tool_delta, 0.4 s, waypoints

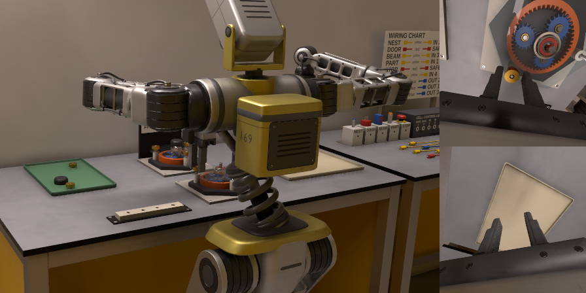R 274 387 1859, 0 100 0, -94 0 34, 40. L -45 489 1666, 0 100 -1, 58 0 -81, 33. Base. Camera 1409, 1 25 97, 100 -4 0

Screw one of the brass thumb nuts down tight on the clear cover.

R500500500 L500500499500500486506 B500500500
